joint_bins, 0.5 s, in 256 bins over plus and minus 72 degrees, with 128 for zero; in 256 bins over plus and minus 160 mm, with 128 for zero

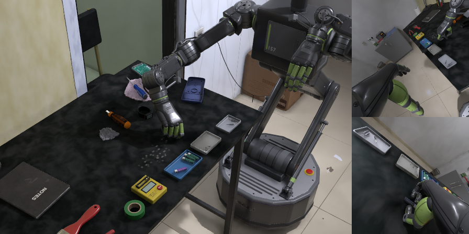R joints 70 19 -45 46 80 -80 -65, 638 -143 795, 9 -2 -100, 19 98 0, 11, tips 17 28 106, 18 65 107, 7 43 74, -10 40 66, -22 39 59. L joints 127 55 -84 135 95 -95 81, 343 168 1027, 0 0 -100, -100 0 0, 96, tips 15 12 123, 21 -106 124, 4 -106 125, -13 -107 122, -28 -104 102. Torso joints 281. Camera 1623 634 1878, -62 -48 -62, -62 79 1

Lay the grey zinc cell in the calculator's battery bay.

128 128 128 128 128 128 128 1 129 134 126 129 123 127 128 128 123 128 128 124 129 129 125 128 128 128 128 128 128 128 255 128 128 128 128 128 128 128 128 128 128 128 128 128 128 128 128
